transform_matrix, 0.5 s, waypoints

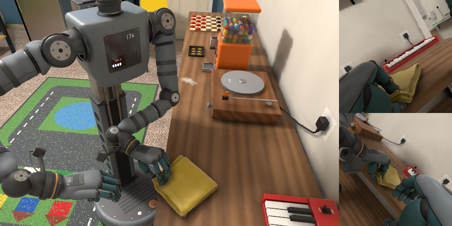R 375 -236 87, 15 34 -93, 34 86 37, 46, tips 15 16 124, 21 77 125, 4 77 125, -12 77 122, -27 80 109. L 406 -61 25, 63 13 -77, -69 -36 -63, 8, tips 15 -25 124, 20 -46 124, 4 -49 125, -13 -49 122, -28 -49 109. Camera 773 -328 697, -60 48 -65, 62 78 1
right matrix: -0.928 0.343 0.147 0.375 0.373 0.863 0.341 -0.236 -0.010 0.371 -0.929 0.087; gripper: 0.046; thumb: 0.015 0.016 0.124; index: 0.021 0.077 0.125; middle: 0.004 0.077 0.125; ring: -0.012 0.077 0.122; little: -0.027 0.080 0.109
left matrix: 0.362 -0.687 0.630 0.406 -0.922 -0.364 0.132 -0.061 0.138 -0.628 -0.765 0.025; gripper: 0.008; thumb: 0.015 -0.025 0.124; index: 0.020 -0.046 0.124; middle: 0.004 -0.049 0.125; ring: -0.013 -0.049 0.122; little: -0.028 -0.049 0.109

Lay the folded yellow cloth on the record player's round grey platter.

right matrix: -0.928 0.343 0.147 0.375 0.373 0.863 0.341 -0.235 -0.010 0.371 -0.929 0.087; index: 0.021 0.078 0.125; middle: 0.004 0.076 0.125; ring: -0.012 0.078 0.122
left matrix: 0.370 -0.686 0.627 0.406 -0.918 -0.371 0.137 -0.061 0.139 -0.626 -0.767 0.028; gripper: 0.000; thumb: 0.015 -0.037 0.122; index: 0.020 -0.043 0.123; middle: 0.004 -0.044 0.124; ring: -0.013 -0.047 0.122; little: -0.028 -0.050 0.109
